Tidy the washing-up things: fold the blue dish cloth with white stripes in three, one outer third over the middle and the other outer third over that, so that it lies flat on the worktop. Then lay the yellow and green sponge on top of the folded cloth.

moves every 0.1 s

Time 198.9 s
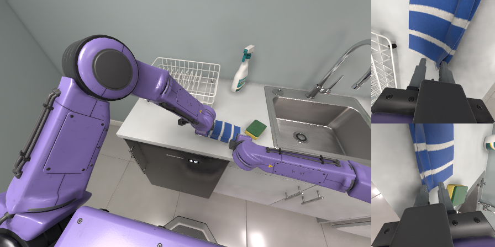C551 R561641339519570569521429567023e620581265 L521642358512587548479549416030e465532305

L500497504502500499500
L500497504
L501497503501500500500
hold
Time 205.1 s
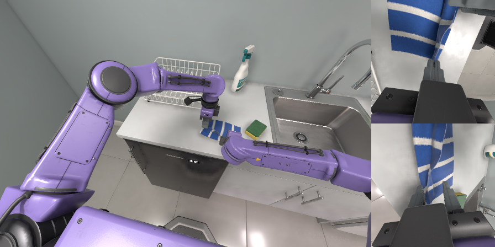C551 R551639341518572567521431569040e613581273 L522635356498600494477493403002e459550317

R488501507
R491501508498500500500
R494501508498500501500
R498500508
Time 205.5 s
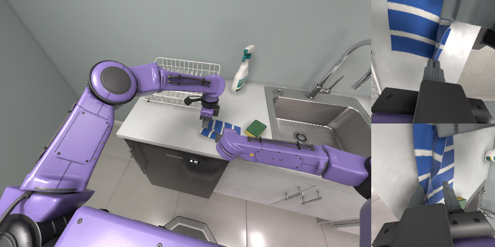C551 R547639344518574565521433571040e610581276 L523635356498600494477493403002e459550317

R501499507498500501500
R501499506
R501499506498500500500
R501499506
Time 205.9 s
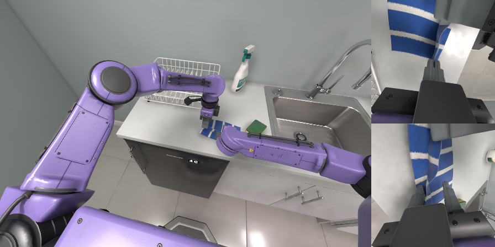C551 R547639346518575563522434572040e609581277 L522635356498600494477493403002e459550317

R501499505499500501500
hold
R500500501
hold
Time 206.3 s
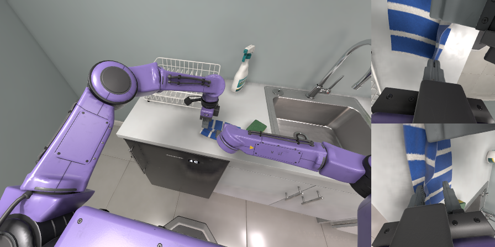C551 R548639347517576562522435573040e609581277 L522635356498600494477493403002e459550317

hold
R500500501498500500500
R500501501497500500500
R500501502495500501500
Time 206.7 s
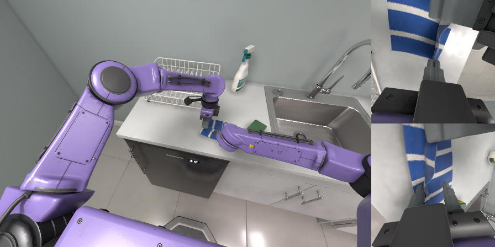C551 R548639348517578561522437574040e609581277 L522635356498600494477493403002e459550317

R501502502494500502500
R501502502492500502500
R501502502491500502500
R500502502490500503500
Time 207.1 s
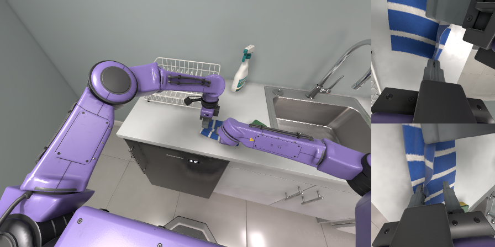C551 R548640349515583554523444579040e608581278 L522635356498600494477493403002e459550317

R501503503489500503500
R502503503488500503500
R502503503488500503500
R504503503488500503500
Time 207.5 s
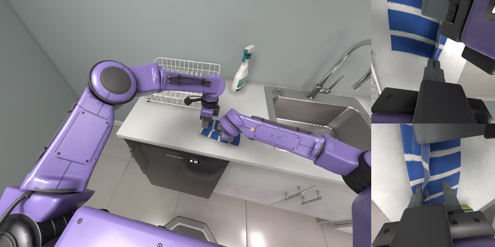C551 R549641350512591541525458587040e607581279 L522635356498600494477493403002e459550317

R505504502488500504500
R506504501488500504500
R506503500489500503500
R506501499492500502500
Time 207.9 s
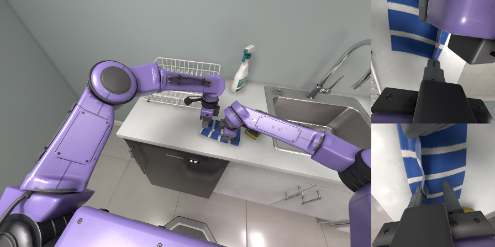C551 R551642351508596527527471592040e605581280 L522635356498600494477493403002e459550317

R507500499
R509500498
R509500497
R509500497
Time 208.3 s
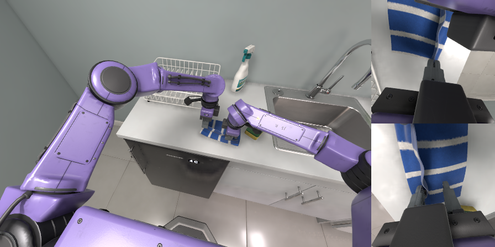C551 R554642350508596525527474593040e607580279 L522635356498600494477493403002e459550317

R509499497
R508499498
R506499498
hold
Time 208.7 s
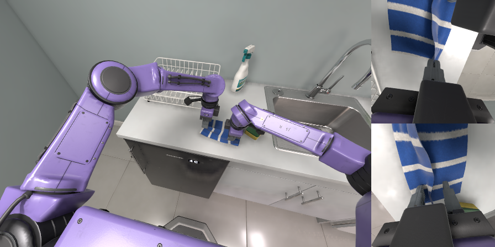C551 R556642350508596525527474593040e609580277 L522635356498600494477493403002e459550317

hold
hold
hold
L501501501
L501502503499500500500
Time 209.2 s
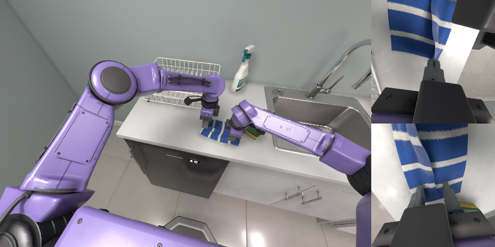C551 R557642350508596525527474593040e609580277 L523635356498600494477493403002e459550317

L502503504498501500500
L503503505498501501500
L503505507498502501500
L503507508498502501500
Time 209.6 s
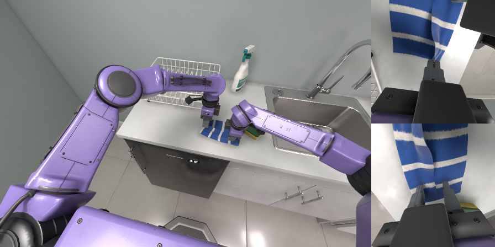C551 R557642350508596525527474593040e609580277 L524636357497600492476491403002e461553317

L502509508497502501500
L502509508497502501500
L503510507498503501500
L503510507499503500500
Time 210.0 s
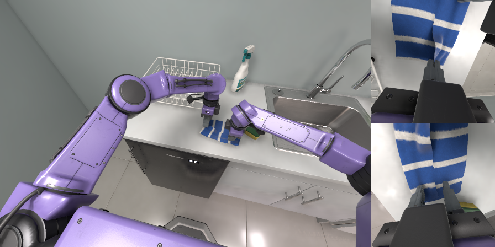C551 R557642350508596525527474593040e609580277 L524639360496599488473487405002e465559318

L503511505499503500500
L502511505499502500500
L501511504
L501510503
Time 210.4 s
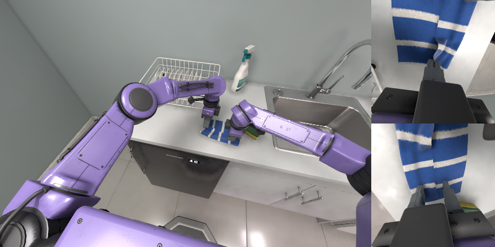C551 R557642350508596525527474593040e609580277 L525643362495599487470486406002e468564317

L501508502500501500500
L501506501
L500504500
hold
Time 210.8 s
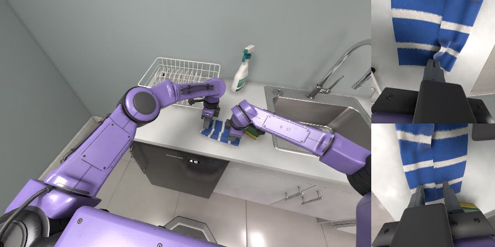C551 R557642350508596525527474593040e609580277 L525646363495599487469486406002e469566317

hold
L500500500
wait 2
L499500500
L498500501
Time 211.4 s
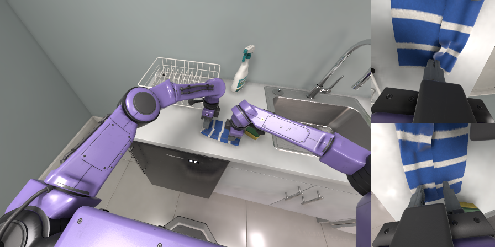C551 R557642350508596525527474593040e609580277 L525646363495599487469486406002e469567317

L496500502
L495500503501500500500
L494500503
L494500503
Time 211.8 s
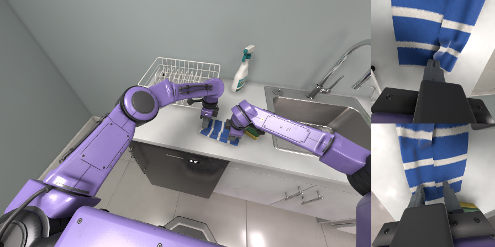C551 R557642350508596525527474593040e609580277 L524646364495599488469487406002e468566318

L495500502
L496500502
hold
hold
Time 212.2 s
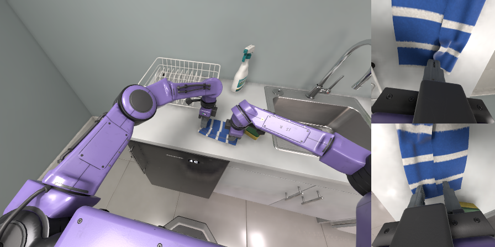C551 R557642350508596525527474593040e609580277 L522646364495599488469487406002e467566318

hold
L500500500501500500515
L500500500501500500508
R500499500 L500500500501500500495
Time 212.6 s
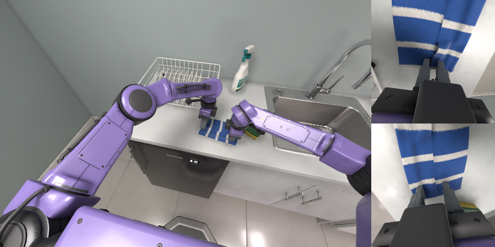C551 R557642350508596525527474593040e609580277 L522646365495599489469488406009e467565318

R500498500 L500500501501500499500
R501497501 L500500502502501499504
R501495502500501500500 L501499503504501498500
R501494502 L501499503505500498506
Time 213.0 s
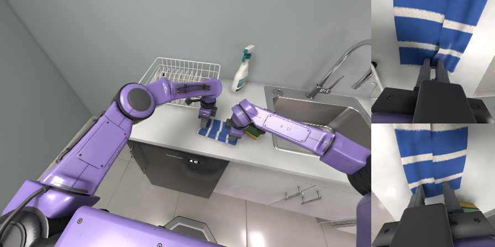C551 R557641350508596525527474593040e609580277 L523646365496600491469491406015e466564318

R501493503501502500500 L502499504506500498500e492494502
R501494504501502500503 L502499505506500498507
R502495506 L503498506507500498500
R503496507500501500496 L503497507507500497500
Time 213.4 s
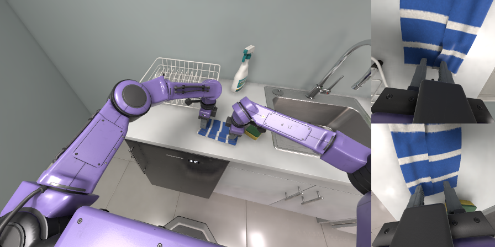C551 R557639351508596526529473592043e608579278 L523646367499600499468498405028e464562319

R504497508500501500500 L503496507507500497500
R505497509500502500500 L504495506506500497505
R505498511 L504494505506500498500
R505498512500502500500 L504493506506500498500
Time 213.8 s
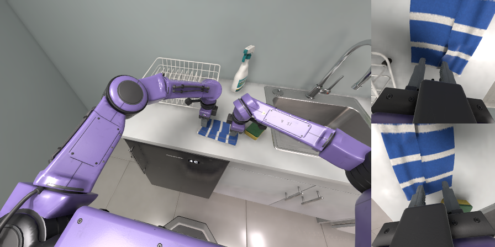C551 R559638354509596525531473591038e607579279 L525644369502600507469507405033e462559319

R504499512 L505494506507500498500
R504500511500502500503 L505494507507500497503
R505500511 L506497506506500497500
R505501511500501500496 L505498506506500498500
